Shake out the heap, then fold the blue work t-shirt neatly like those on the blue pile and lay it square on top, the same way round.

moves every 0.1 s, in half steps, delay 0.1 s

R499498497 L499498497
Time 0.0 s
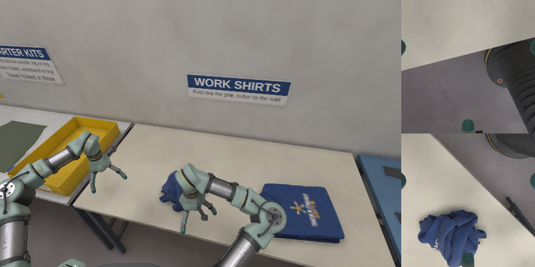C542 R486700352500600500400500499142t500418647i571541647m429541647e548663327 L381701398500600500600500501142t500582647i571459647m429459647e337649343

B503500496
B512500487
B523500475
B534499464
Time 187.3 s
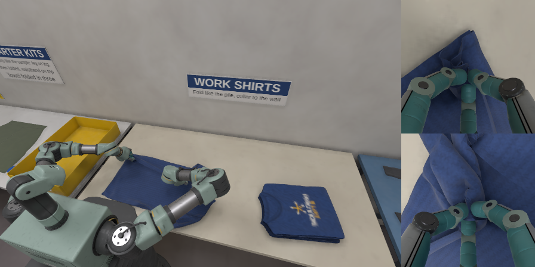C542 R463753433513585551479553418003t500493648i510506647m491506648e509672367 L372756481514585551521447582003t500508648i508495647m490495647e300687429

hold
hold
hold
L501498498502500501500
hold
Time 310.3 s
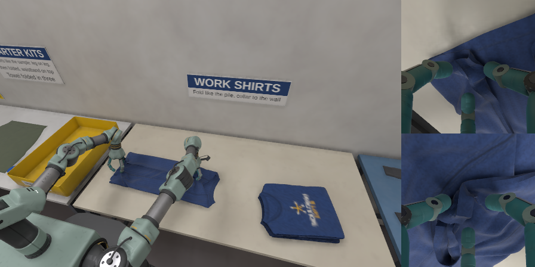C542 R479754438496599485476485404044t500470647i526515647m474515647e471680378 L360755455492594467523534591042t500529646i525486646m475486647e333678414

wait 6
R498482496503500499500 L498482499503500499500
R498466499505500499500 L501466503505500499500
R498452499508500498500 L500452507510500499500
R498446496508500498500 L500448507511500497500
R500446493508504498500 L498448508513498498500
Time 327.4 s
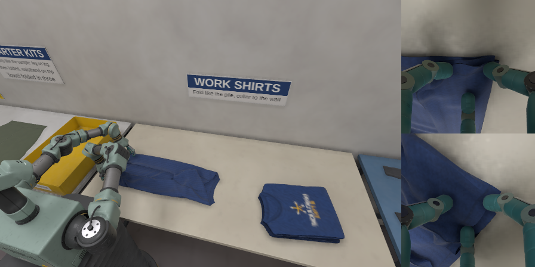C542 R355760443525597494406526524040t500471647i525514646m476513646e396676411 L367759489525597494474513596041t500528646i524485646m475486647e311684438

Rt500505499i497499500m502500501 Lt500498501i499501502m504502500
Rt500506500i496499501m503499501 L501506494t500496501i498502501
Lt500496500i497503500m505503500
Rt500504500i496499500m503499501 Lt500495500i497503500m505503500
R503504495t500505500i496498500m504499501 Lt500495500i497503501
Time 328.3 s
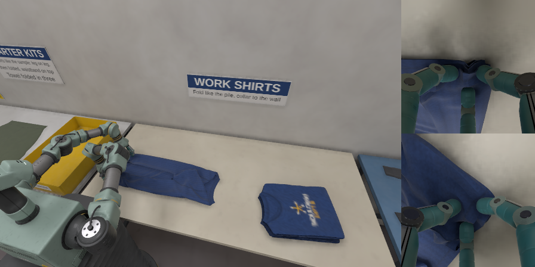C542 R355760443525597495406526524022t500483647i517509646m481508646e396676411 L367759489525597494474513596022t500519646i517489646m484491647e311684438

Rt500505500i496499501m504500501 Lt500496500i497504500m505503499
Rt500505500i496499501m504500501 Lt500496500i497503500m505503499
Rt500506499i496498500m504500500 Lt500496500i497503500m505503499
Rt500506500i495498500m505499500 Lt500496500i497504500m505503500
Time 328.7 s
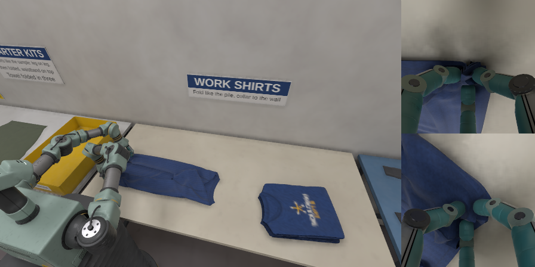C542 R355760443525597495406526524014t500488647i514507647m484507647e396676411 L367760489525597494474513596013t500513646i514490646m489493647e311684438

Rt500506500i494497500m506499500 Lt500496500i497504500
Rt500505500 Lt500495500i501501500m506503499
Rt500507499i494497499m506499500 Lt500495500m507504499
Rt500508499i498499499m506499500 Lt500499499m508505498
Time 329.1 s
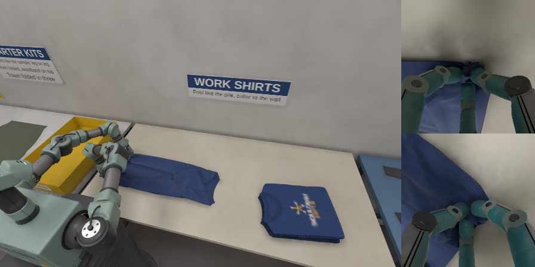C542 R355760443525597495406526524006t500492648i511506648m487505647e396676411 L367759489525597494474513596010t500511647i513491647m490494648e311684438

Rt500504498i496498498m503501499 Lt500495498i495505498m507505496
Rt500511494i487493493m512495494 L499506495t500489494i487510493m515510489
Rt500517490i479488488m519491489 Lt500483491i480513488m522513484
Rt500521487i475485483m524488485 Lt500482490i479513487m523514482
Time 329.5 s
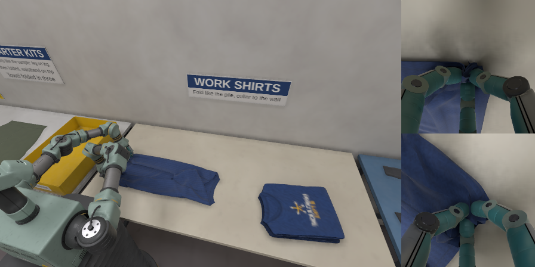C542 R355760443525597494406526524005t500493648i510506648m488505647e396676411 L367760489525597494474513596006t500509647i511492646m492495648e311684438

Li482512488m523514483
R502506497
L499504495
L499506495
hold
R502508497
hold
L499508495
R502510497
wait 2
L500510496
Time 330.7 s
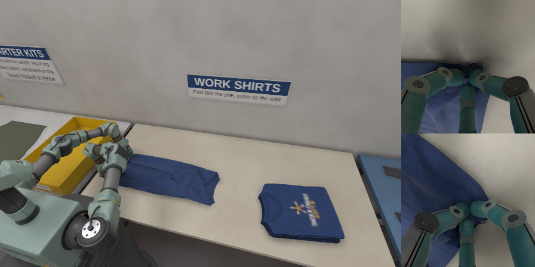C542 R355760443525597494406526524004t500493648i510506648m489504647e395677411 L367760489525597494474512596004t500509646i509493645m493495648e311684438

hold
hold
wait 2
L499508495
hold
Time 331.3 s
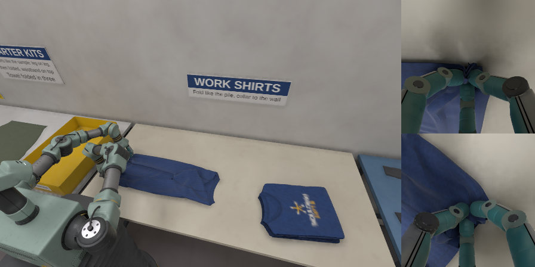C542 R355760443525597494406526524004t500493648i510505648m489504647e395677411 L367760489525597494474512596004t500508646i509493645m493495648e311685438

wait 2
R505498496 L501498491
R509486496 L504486489
R515474498 L509472485
R520462498 L513462482
R525452494503500502500 L520452479504500500500
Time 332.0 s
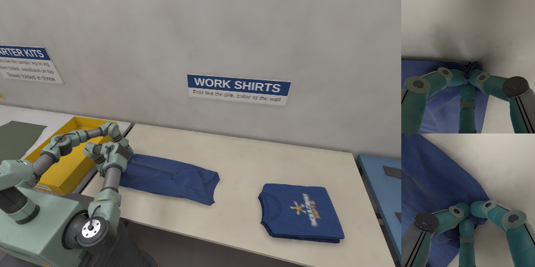C542 R356759443525597494406526523004t500493648i510506648m489504647e396676411 L367759488525597494474513596004t500509646i509493645m493495648e310683438

R528448491507500504500 L525448478509498501500t500484491
R535448488509500505500 L532446477511498502500
R541446487510500506500 L538446479513498501500
R550446483510498506500 L546446478513498501500
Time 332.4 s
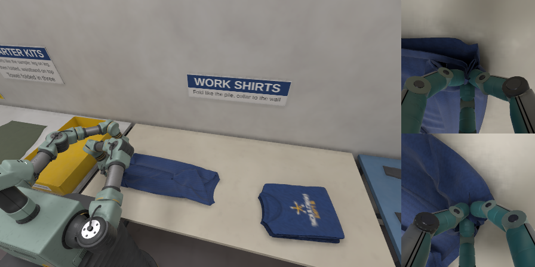C542 R360752443524597496406524524004t500493648i510506648m489504647e403669411 L371752486525597497474510596003t500508646i509493645m493495648e308677438

R556444480510498506500 L555444479515498502500
R563442477510498506500 L560442478514498504500
R563442477510500506500 L563442477514498504500
R549456481 L548456482
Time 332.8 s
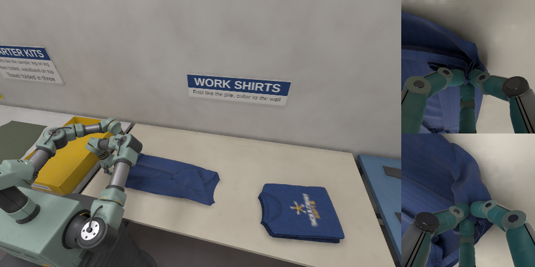C542 R368744441520598502405519524004t500493648i510506648m489504647e415662410 L378744483524597504473502596003t500509646i509493645m493495648e310671438

L528472489506500501500
hold
L502496497
L499498497
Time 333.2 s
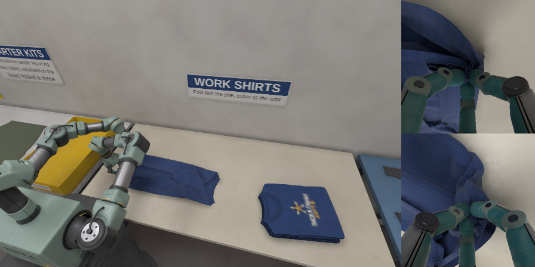C542 R374739439518598505405517525003t500493648i510506648m489504647e423657409 L384738482522597509472498596003t500509646i509493645m493495648e314667437

hold
hold
hold
hold
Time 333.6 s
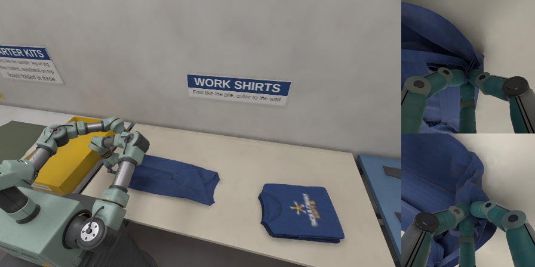C542 R373739439519598505405517525003t500493648i510506648m489504647e423657409 L384739482522597509472498596003t500509646i509493645m493495648e314667437

hold
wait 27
R518482490505498503500 L519482492506500501500
R535466481509498508500 L536466487511498504500
R552452475513498513500 L554452484515498507500
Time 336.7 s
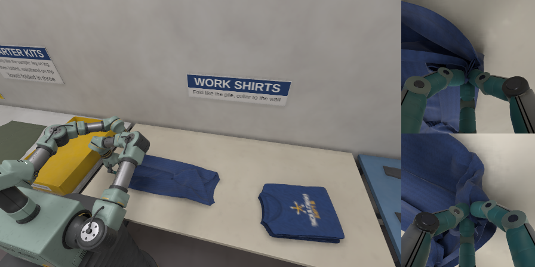C542 R374738438518598506405516525003t500493648i510506648m489504647e424657408 L385738482522597510472497596003t500509646i509493645m493495648e314667437

R560448471515498514500 L561446481516498508500
R561446472515498514500 L564446480516498508500
R559446472515498514500 L561444481518498509500
R556446473513498513500 L558444481518498509500
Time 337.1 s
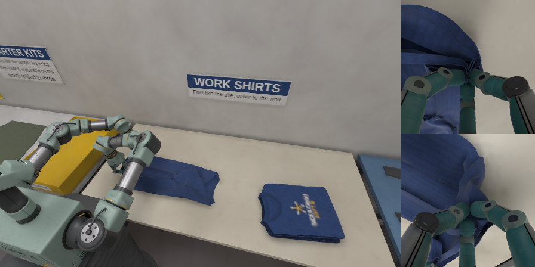C542 R383730435511598514403507525003t500493648i510506648m489504647e437652404 L394730479518597518472488595003t500509646i509493645m493495648e321661435

R555444475513498513500 L555444482518498509500
R555444475513498513500 L556444480515496509500
R555444475515500514500 L556444480514498508500
R555444475516500512500e585482437 L556442480514498508500
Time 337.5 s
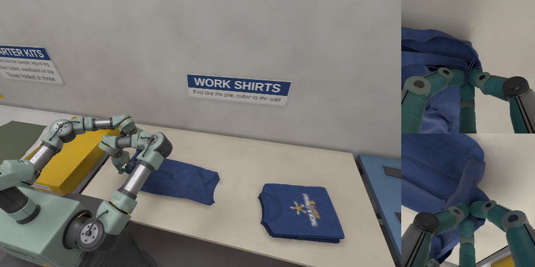C542 R391722431504598521403499524003t500493648i510506648m490504647e451648396 L403722477513595527471478593003t500509646i509493645m493495648e331655431

R555444475516500512500e581480432 L555442479514498508500
R554442476516498512500 L553442478515498509500
R551444477516498512500 L550444479514498508500
R536458482 L535458484510498506500
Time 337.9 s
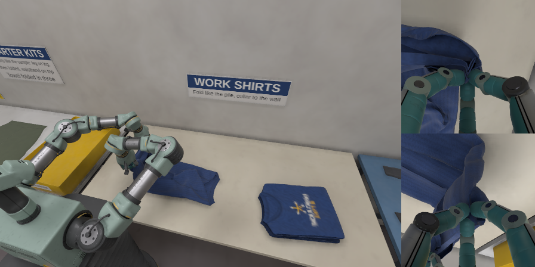C542 R400714428497595530403490523003t500493648i509506648m490504647e464645386 L412714475508594534471470591003t500509646i509493645m493495648e341650426

L520474491
hold
hold
R496496500500500500500
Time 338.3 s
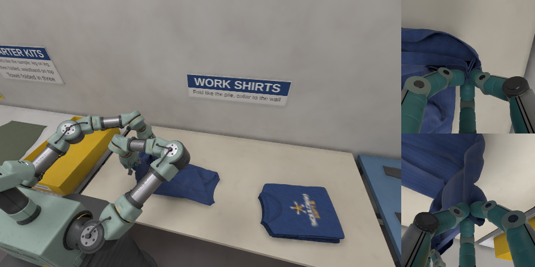C542 R404710427494594534403486522003t500493648i509506648m490504647e470644379 L416710473506593537472466590003t500509646i509493645m493495648e348648422

hold
hold
hold
hold
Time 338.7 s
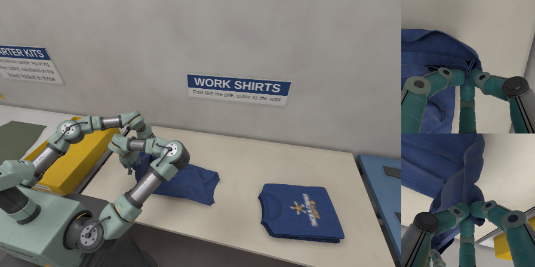C542 R404710427494594534403486522003t500493648i509506648m490504647e471644379 L416710474506593537471466590003t500509646i509493645m493495648e348648422

R494498499 L494498499
hold
hold
hold
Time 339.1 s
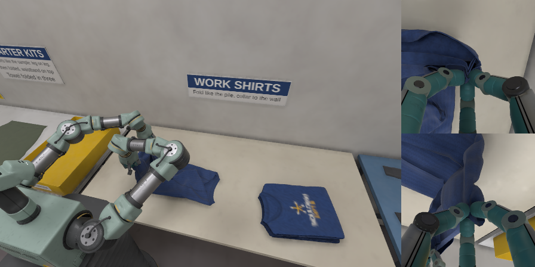C542 R403710427494594534403486522003t500493648i509506648m490504647e470644379 L415710474506593537471466590003t500509646i509493645m493495648e348648422

hold
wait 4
B500498500
B500489500
R499496497 B500475500
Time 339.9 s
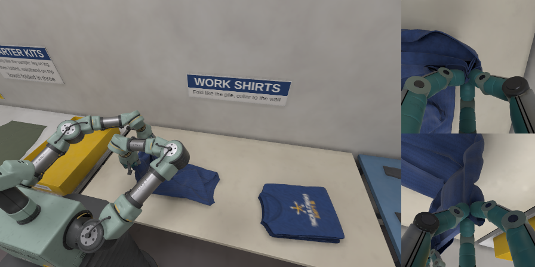C542 R404710427494594533403486522003t500493648i509506648m490504647e471644379 L416710474506593537471466590003t500509646i509493645m493495648e348648422

B500461501
B500451501
B500447500
B500448500
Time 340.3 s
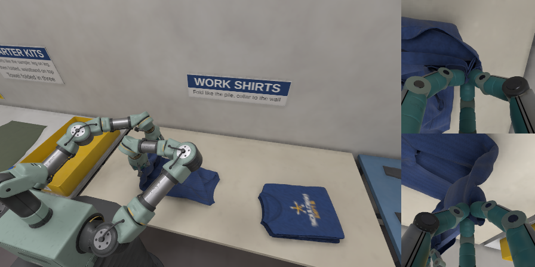C542 R419710423494594533403486522003t500493648i509506648m490504647e484645376 L431710470506593537471466590003t500509646i509493645m493495648e361648418

B500455500
B500466501
B500480500
hold
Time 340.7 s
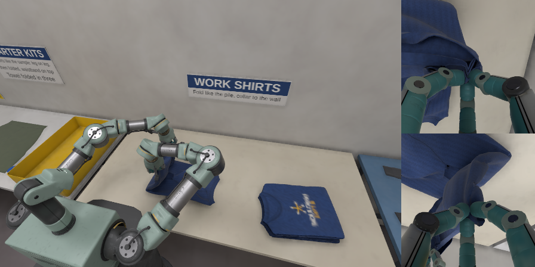C542 R437710418493594534403485522003t500493648i509506648m490504647e501644372 L448710465506593537471466590003t500509646i509493645m493495648e378648414

hold
hold
hold
hold
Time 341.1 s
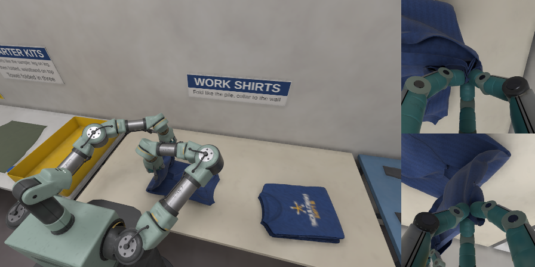C542 R435710419494594533403486522003t500493648i509506648m490504647e503644372 L447710466507593537471466590003t500509646i509493645m493495648e380648414

hold
hold
hold
hold
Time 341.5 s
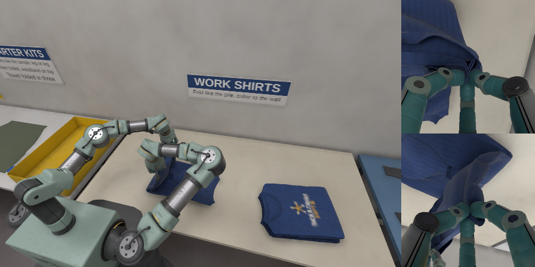C542 R437710418494594534403486522003t500493648i509506648m490504647e504644371 L449710465506593537471466590003t500509646i509493645m493495648e381648413

R497498498 L495496497
hold
L500498496
hold
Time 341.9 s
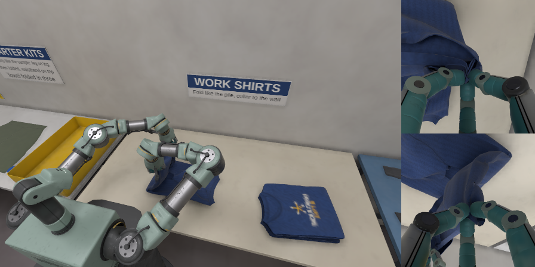C542 R437710418494594534403486522003t500493648i509506648m490504647e504644371 L448710465506593537471466590003t500509646i509493645m493495648e381648413

hold
hold
hold
hold
